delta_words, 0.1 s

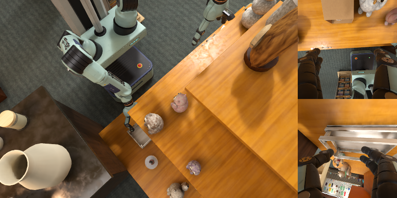R -156 1204 215, 26 76 -59, 83 14 54, 80, tips 0 -52 177, 15 51 178, -15 51 178. L 226 738 577, 0 100 0, -74 0 -67, 152, tips 0 92 177, 15 -91 178, -15 -91 178. Camera 1301, -7 95 31, 100 7 0

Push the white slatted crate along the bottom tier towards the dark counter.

R right 2 down 4 near 3 tipaway 0 open 1t500499500i500500500m500500500 L right 0
